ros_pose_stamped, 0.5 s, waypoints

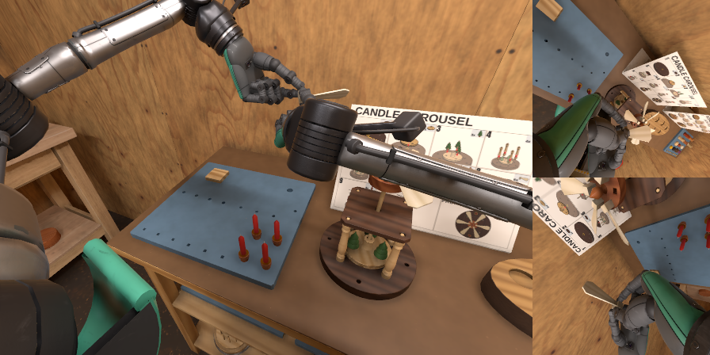R 490 262 364, 74 59 33, 28 17 -94, 1, tips 15 35 124, 16 57 125, 6 44 68, -10 40 60, -21 40 54. L 506 287 374, 15 -96 -24, -22 -27 94, 0, tips 15 -37 124, 17 -54 126, 6 -45 63, -10 -43 56, -22 -42 51. Base. Head 36 32. Camera 109 53 508, 64 50 -58, 59 -80 -5
right_pose: {position: {x: 0.4897, y: 0.2621, z: 0.3636}, orientation: {x: -0.525, y: 0.241, z: -0.370, w: 0.727}}
right_gripper: {position: 0.0006}
right_thumb: {thumb_x: 0.0153, thumb_y: 0.0346, thumb_z: 0.1239}
right_index: {index_x: 0.0160, index_y: 0.0565, index_z: 0.1251}
right_middle: {middle_x: 0.0064, middle_y: 0.0439, middle_z: 0.0677}
right_ring: {ring_x: -0.0096, ring_y: 0.0399, ring_z: 0.0596}
right_little: {little_x: -0.0211, little_y: 0.0397, little_z: 0.0542}
left_pose: {position: {x: 0.5064, y: 0.2866, z: 0.3738}, orientation: {x: 0.785, y: -0.044, z: 0.127, w: 0.604}}
left_gripper: {position: 0.0000}
left_thumb: {thumb_x: 0.0153, thumb_y: -0.0365, thumb_z: 0.1243}
left_index: {index_x: 0.0167, index_y: -0.0542, index_z: 0.1259}
left_middle: {middle_x: 0.0062, middle_y: -0.0454, middle_z: 0.0625}
left_ring: {ring_x: -0.0103, ring_y: -0.0431, ring_z: 0.0557}
left_little: {little_x: -0.0222, little_y: -0.0420, little_z: 0.0506}
base: {forward: 0.0000, left: 0.0000, turn_left: 0.000}
head: {pan: 0.636, tilt: 0.557}

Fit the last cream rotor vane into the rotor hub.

right_pose: {position: {x: 0.4896, y: 0.2621, z: 0.3637}, orientation: {x: -0.525, y: 0.241, z: -0.370, w: 0.728}}
right_gripper: {position: 0.0000}
right_thumb: {thumb_x: 0.0163, thumb_y: 0.0460, thumb_z: 0.1203}
right_index: {index_x: 0.0177, index_y: 0.0455, index_z: 0.1208}
right_middle: {middle_x: 0.0065, middle_y: 0.0445, middle_z: 0.0635}
right_ring: {ring_x: -0.0101, ring_y: 0.0414, ring_z: 0.0567}
right_little: {little_x: -0.0212, little_y: 0.0408, little_z: 0.0520}
left_pose: {position: {x: 0.5062, y: 0.2865, z: 0.3737}, orientation: {x: 0.786, y: -0.044, z: 0.127, w: 0.604}}
left_gripper: {position: 0.0055}
left_thumb: {thumb_x: 0.0151, thumb_y: -0.0295, thumb_z: 0.1245}
left_index: {index_x: 0.0151, index_y: -0.0619, index_z: 0.1259}
left_middle: {middle_x: 0.0062, middle_y: -0.0445, middle_z: 0.0641}
left_ring: {ring_x: -0.0103, ring_y: -0.0422, ring_z: 0.0577}
left_little: {little_x: -0.0215, little_y: -0.0415, little_z: 0.0520}
base: {forward: -0.0001, left: 0.0000, turn_left: 0.000}
